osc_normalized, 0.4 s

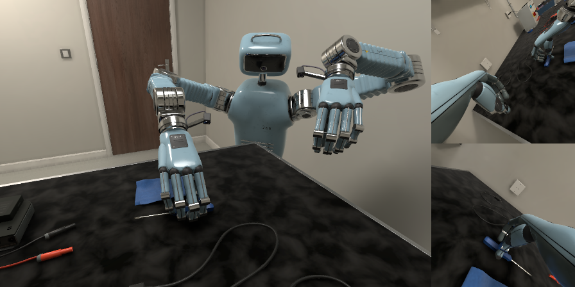R 766 -9 25, 0 0 -100, 79 62 0, 28, tips 17 67 126, 25 112 127, 7 112 127, -12 113 123, -28 116 106. L 591 229 132, 0 0 -100, -100 0 0, 20, tips 16 -71 126, 25 -107 127, 6 -108 127, -12 -108 122, -28 -111 106. Camera 1134 183 334, -86 -33 -38, -36 93 1

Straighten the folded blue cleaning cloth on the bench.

[-0.057, -0.226, 0.217, 0.100, -0.127, 0.002, 0.46, 0.000, 0.000, 0.000, 0.000, 0.000, 0.000, 0.000, 0.000, 0.000, 0.000, 0.000, 0.000, 0.000, 0.000, 0.000, -0.002, -0.068, -0.017, 0.003, 0.025, -0.081, 0.63, 0.000, -0.003, 0.006, 0.000, 0.000, 0.000, 0.000, 0.000, 0.000, 0.000, 0.000, 0.000, 0.000, 0.000, 0.000]
